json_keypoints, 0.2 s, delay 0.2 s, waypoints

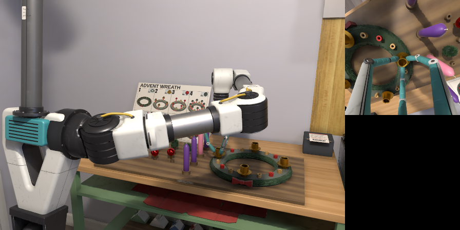R 591 -377 921, 0 0 -100, 81 59 0, 24, tips 0 -19 199, 16 9 199, -15 9 199. Base. Camera -540 -656 1371, 89 38 -25, 39 -92 -1
{"arm": {"points": [590.6, -377.1, 1040.9, 573.3, -389.6, 920.8, 608.7, -363.9, 921.0], "thumb": [0.0, -19.0, 198.8], "index": [16.4, 9.0, 199.3], "middle": [-14.8, 8.9, 198.6]}, "base": [0.0, 0.0, 0.000]}

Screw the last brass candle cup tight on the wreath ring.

{"arm": {"points": [590.5, -377.6, 1041.0, 576.4, -393.9, 920.9, 605.0, -360.1, 921.1], "thumb": [0.0, -19.5, 198.2], "index": [16.9, 10.0, 199.2], "middle": [-15.3, 9.8, 198.6]}}
